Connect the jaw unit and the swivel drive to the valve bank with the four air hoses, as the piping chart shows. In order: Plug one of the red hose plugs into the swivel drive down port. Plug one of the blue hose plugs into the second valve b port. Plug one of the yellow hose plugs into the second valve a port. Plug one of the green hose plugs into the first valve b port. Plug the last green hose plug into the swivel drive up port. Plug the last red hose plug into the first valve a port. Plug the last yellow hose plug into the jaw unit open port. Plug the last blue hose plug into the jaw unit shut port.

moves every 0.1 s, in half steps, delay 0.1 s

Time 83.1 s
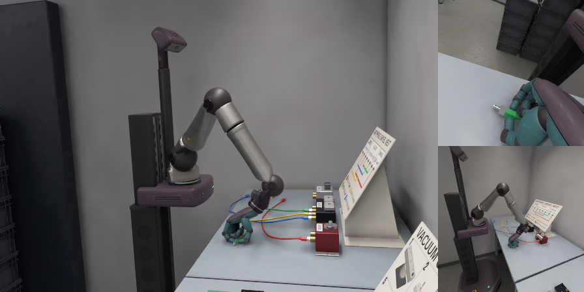C508 R506629582488595471408501540005t518532606i518559607m507543574r490540566l479539560e495507611

Rt502520489i504482489m500500497l501500497
R496498501i503482490m500500497r500500497l501500497
R496488501t502520489m500500497r500500497
R498472501500498500500m500500497l500500498
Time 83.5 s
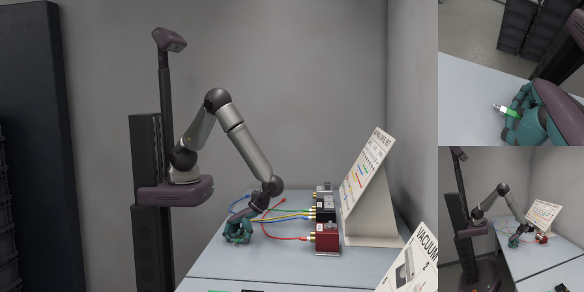C508 R506629582489595471408501540002t518534605i519557606m507543570r490540562l479539556e495508610

R504456501500488500500t502517491i503485492m500500497r500500497l500500498
R513444500501476502500t501512494i502489495m500500497l500500498
R529446498501460502500t501509495i501492496m500500497r500501497l500501498
R544452497501448502500m500500497r500501497l500501498
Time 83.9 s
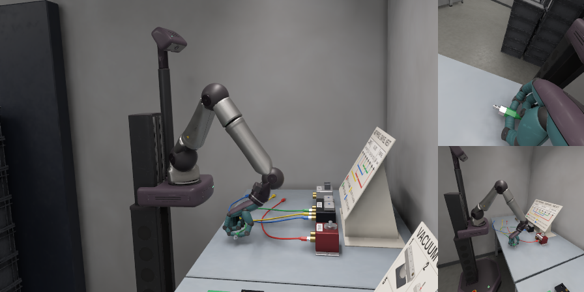C508 R507621581491595471405500531002t518534606i519557607m507543566r491540559l479539554e493503614

R552464497501442502500m500500497l500501498
R555474493499440503500
R553482494499438503500m500501499r499501499l500501499
R553488494499438503500
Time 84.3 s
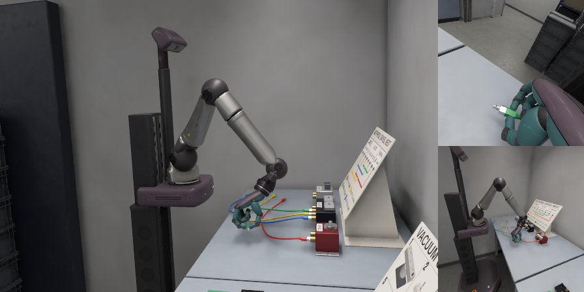C508 R517615580500595469400499497002t518534606i518558607m507544563r491541557l479541551e493499619

R551490495498438501500
R550494493498440501500r500502499l500501500
R549496494498440501500
R550496493498440501500
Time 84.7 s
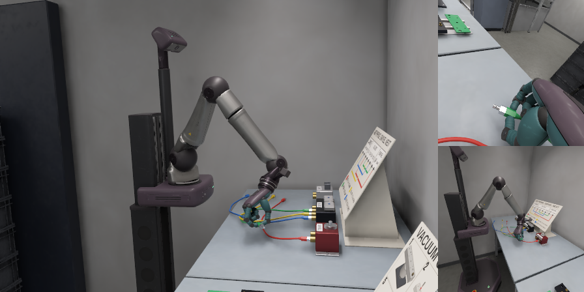C508 R526614579510595471408498460002t518534606i518558607m507544563r490542556l478542551e494497623

R550496493498438501500
R552496492498438501500
R552500492498438501500t501510494i502491496
R556504491498440501500t501513493i502489495
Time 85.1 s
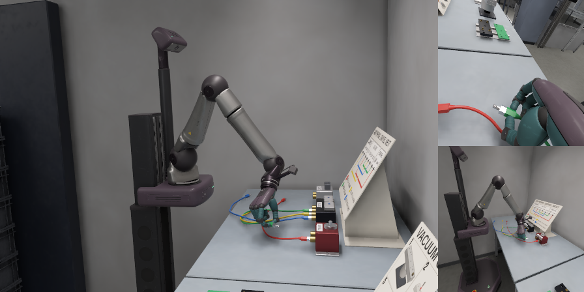C508 R536613578520595476430497429002t518534606i518558607m507544563r490543555l478542551e493496625

R560508490498440501500t502515491i503487493
R564514488498440501500t502517490i503485492
R560522490498450501500t503519488i504483490
R554528490497462499500t503521487i504482489
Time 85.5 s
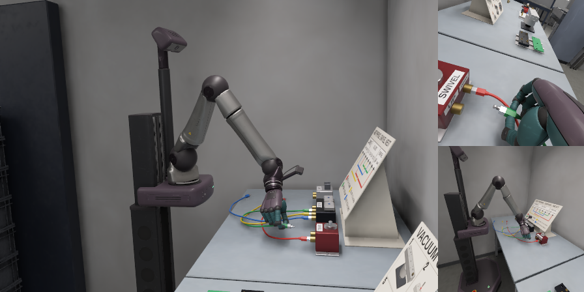C508 R548615576526595484460495408002t518534606i519557607m507544563r490543555l478542551e494496624

R541528490
R529524492499490498500t503522486i504481488
R516516497t503520487i504482489m500501499
Rt502516491i503486493l500500499
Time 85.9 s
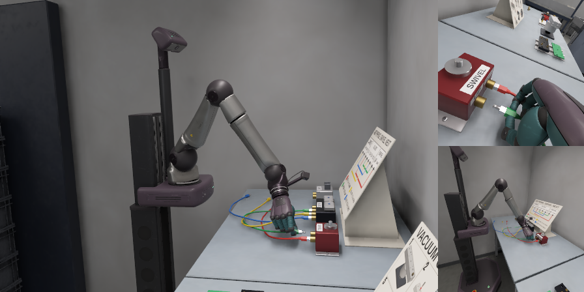C508 R555620575528595487472495404002t518534606i519557607m507544563r490543555l478542551e497500621

Rt501512494i502490496m500501498r499501499
Rt501510494i502491496m500500499
Rt501511494
Ri501490495m500500501
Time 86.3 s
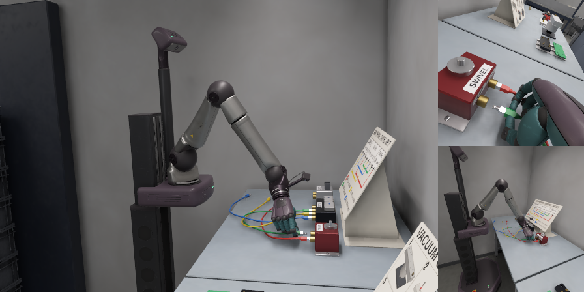C508 R555621575529595487472495404003t518534606i519558608m507545561r489544555l478542550e498501621

R499498498500502500500r500499501l501500501
R507500495501506502500
R515500495501510504500
R518500496501510504500
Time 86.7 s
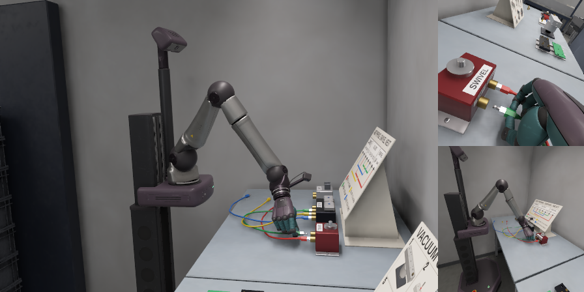C508 R556621574528595486470495405003t518534606i518557608m507546562r490543556l478542551e499501620

R518498496
R513498495
R511500496
R512498498t503513492i502488494
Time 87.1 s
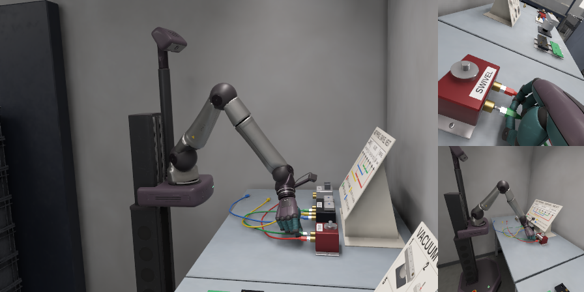C508 R558621573526596486467495406003t516534606i518558608m507546562r490543556l478542551e501503620

Rt504515491i503486493
Rt504517490i503484491
Rt505519489i504483490
Rt505521487i504481488
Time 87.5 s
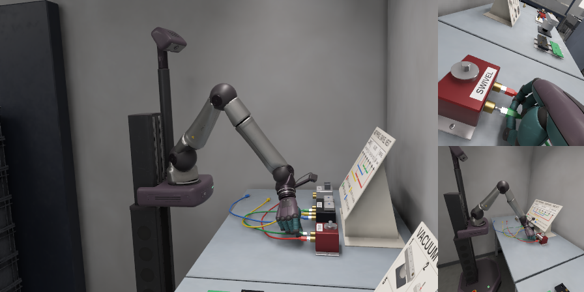C508 R559621573526596485466495406002t516535606i519557607m507546562r490543556l478542551e501504620

R508498499i504480487
R503498501
R497498503t506521487
R491498505
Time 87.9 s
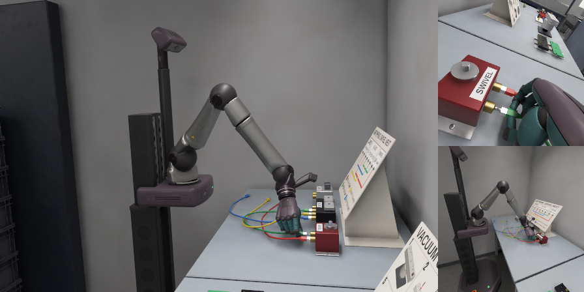C508 R558621573526595486467495406002t516535605i519557607m507546562r490543556l478542551e501504620

R487498505
R487498505
Rt503518490i503484491r500501499
Rt503513493i502488494m500500499l500500499
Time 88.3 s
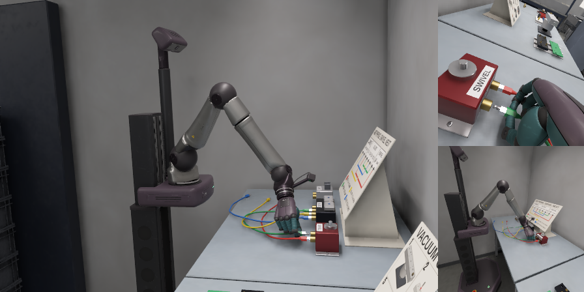C508 R557621574526595486467495406002t518535606i519557607m507546562r490543556l478542551e500503620

Rt502510495i501491496
hold
hold
R496500501500490500500e491498493
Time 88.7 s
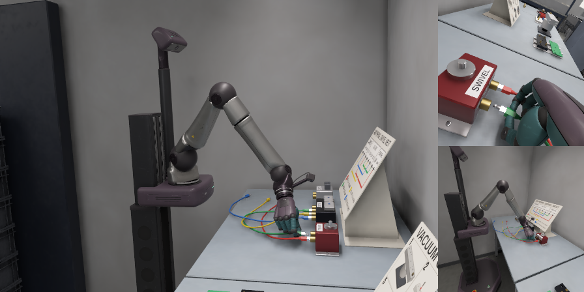C508 R557621574526595486467495406003t518534606i518557608m507546561r490544555l478542550e500502620

R496500501500482500500
R494500500500484500500
hold
R498498501
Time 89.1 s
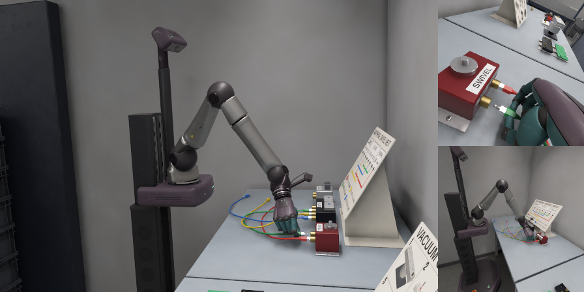C508 R556621574527596488475495403003t518534606i518557608m507546561r490544555l478542550e498502619

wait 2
R503498501
R506498500m500500501r500500501l501500501
R512498498
R514498497
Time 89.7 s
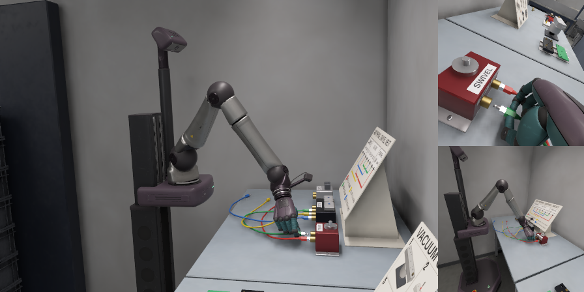C508 R557621574527596488475495403003t518534606i518557608m507546562r490544555l478542550e498502619

R514498497500498500500
R511498496
R509498497t502512494i502489494
Rt503514493i503487493
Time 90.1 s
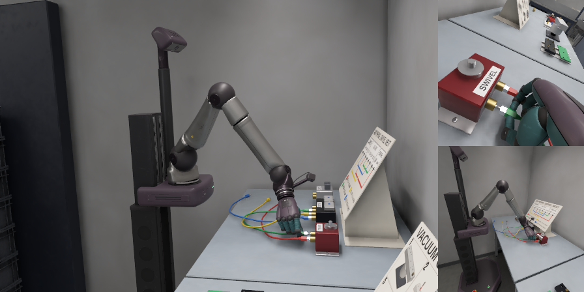C508 R559621573527596488476495403003t518534606i518557608m507546562r490544556l478542551e499503619

Rt503516491i503485491
Rt504518489i504484490
Rt504520488i504482489
Rt504522486i504481487
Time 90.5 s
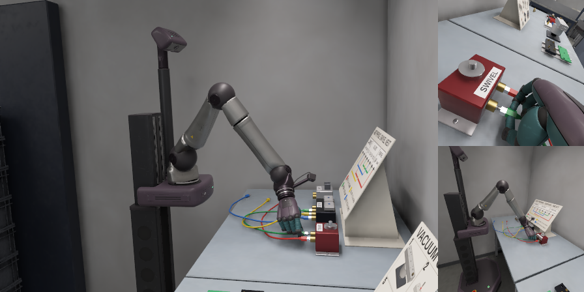C508 R559621573527596488476495403002t517534606i518557607m507546562r490544556l478542551e499503619

R508500504500504500500
R512500504500508500500t504521487
R518500504500510500500i504480487
R518500502500510500500
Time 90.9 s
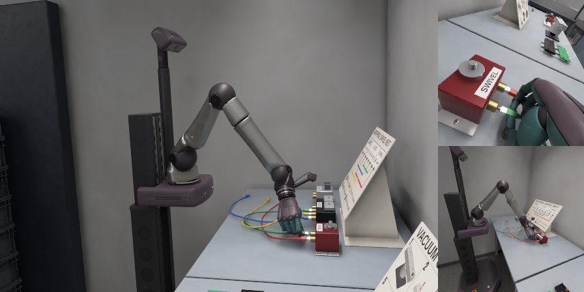C508 R560621573527596487473495404002t517535605i519557607m507546562r490544556l478542551e500503619

R522498503499508498500
R525498504499508498500
R527498503502506499500
R529498503502506499500
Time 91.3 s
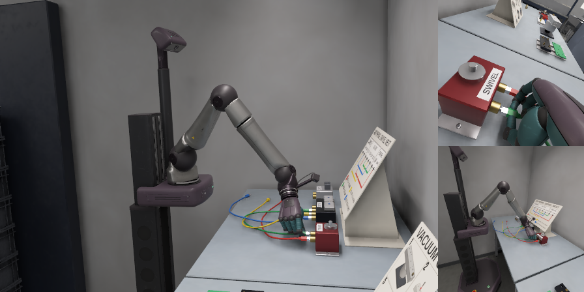C508 R561621573526595485467495406001t516535605i519558607m507546562r490544556l478542551e502505619

R529498503500504500500
R525498504500504500500
R525496506499504498500
R525498506499504498500t506519489
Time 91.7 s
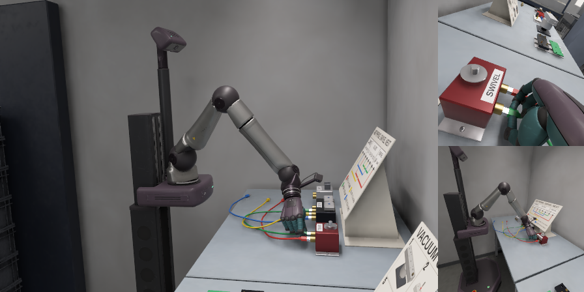C508 R562621573525596485463495407001t515536605i518558608m507546562r490544556l478542551e503506619

R528498507499504498500
hold
R517496505500492500500
R503496503501482502500
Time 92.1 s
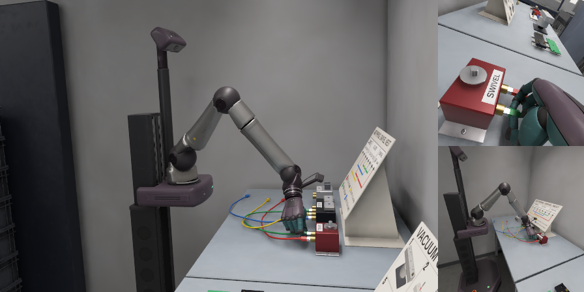C508 R563621573525595483459495409000t513537604i518558608m507546562r490544556l478542551e504507619

R494496502501476502500
R490496501501478502500
R492496503
hold
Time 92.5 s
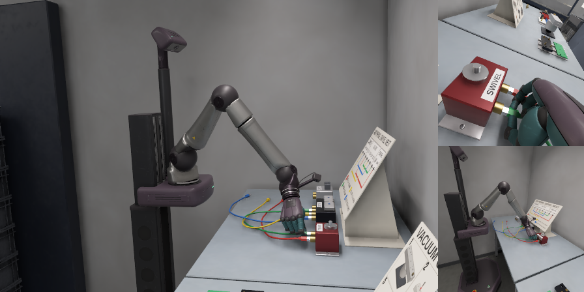C508 R562621573527595486470495405001t515536605i519558608m507546562r490544556l478542551e502505619

hold
hold
R497494503t502510495i502488494
R497490503t499500500i500499500
R498480505t500498500i500502500
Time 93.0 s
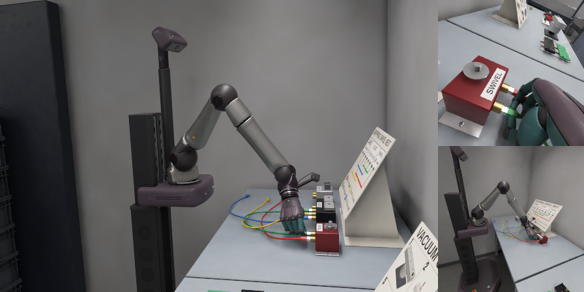C508 R562621573527596487472495404001t516536605i519558608m507546562r490544556l478542551e501504619

R496468506t500496499i500504499
R486448509500498500500t501494501i500505498m500499503r500499502l500499501
R478436516500494500500t501496501i499504499m500498507r500498506l501498505
R471438550500484500500m500498507r500499504l500499503
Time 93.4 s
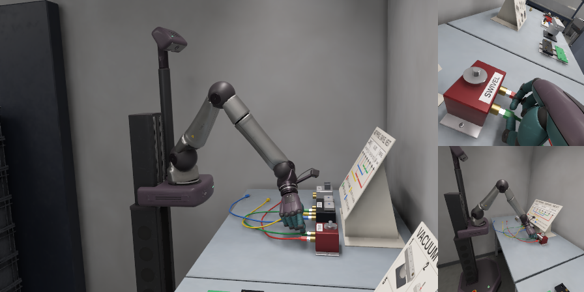C508 R561616574527596487472495404007t516531605i519562608m507545563r490543556l478542551e498501621

R470450589502474499500t501500500i499500500m500499507r500497504l501498505
R480472624502464499500m500500505r500499504l500499504
R491488639502458499500r500499504
R500502644502454499500m500500502r500500502
